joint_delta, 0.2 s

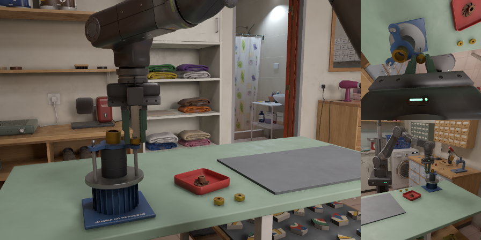R joints -52 46 51 0 83 -143, 496 460 175, 0 0 -100, 27 -96 0, 24. Torso joints 430. Camera -165 350 318, 99 1 -16, 1 -100 -1

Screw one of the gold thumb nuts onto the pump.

R500500499500501496497
